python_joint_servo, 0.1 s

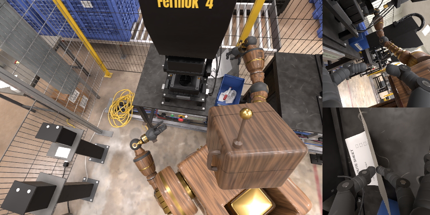R joints 42 53 51 -126 87 -72, 608 -688 124, 38 10 -92, -66 -67 -34, 0, tips 0 -10 146, 23 91 138, 0 7 149, -23 91 137. L joints -1 12 114 108 -86 85, 406 58 194, -6 -99 10, -45 11 89, 33, tips 0 26 129, 23 -102 129, 0 -25 131, -23 -102 129. Torso joints 832. Camera 102 169 1161, 40 -14 -90, -54 -83 -11
right.servo_j([0.726, 0.919, 0.895, -2.202, 1.515, -1.264])
right.gripper.move(0.000)
right.move_thumb(0.000, -0.010, 0.146)
right.move_index(0.023, 0.091, 0.138)
right.move_middle(0.000, 0.007, 0.149)
right.move_ring(-0.023, 0.091, 0.137)
left.servo_j([-0.025, 0.214, 1.986, 1.880, -1.507, 1.475])
left.gripper.move(0.033)
left.move_thumb(0.000, 0.026, 0.129)
left.move_index(0.023, -0.102, 0.129)
left.move_middle(0.000, -0.025, 0.131)
left.move_ring(-0.023, -0.102, 0.129)
torso.move(0.832)

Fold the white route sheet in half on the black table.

right.servo_j([0.763, 0.870, 0.884, -2.262, 1.512, -1.250])
right.move_thumb(0.000, -0.003, 0.143)
right.move_middle(0.000, -0.004, 0.144)
right.move_ring(-0.023, 0.091, 0.138)
left.servo_j([-0.025, 0.213, 1.987, 1.879, -1.508, 1.476])
left.move_index(0.023, -0.103, 0.129)
left.move_middle(0.000, -0.024, 0.130)
left.move_ring(-0.023, -0.102, 0.130)
